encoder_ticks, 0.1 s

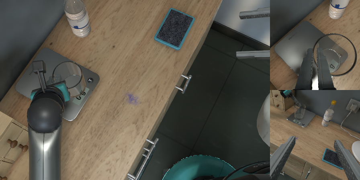R joints 36 45 -6 139 -93 79 -4, 349 -61 317, 42 78 -47, 90 -41 13, 80. L joints -3 60 13 115 -125 71 19, 442 381 134, 65 -2 -76, 2 -100 5, 7. Torso joints 155. Camera 99 252 903, 31 -8 -95, -27 -96 0
2455,2564,1984,3635,992,2948,1998,80,2017,2729,2194,3359,630,2854,2262,7,155

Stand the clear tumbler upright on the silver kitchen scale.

2454,2564,1984,3635,993,2947,1997,80,2100,2725,2128,3309,554,2878,2354,0,155
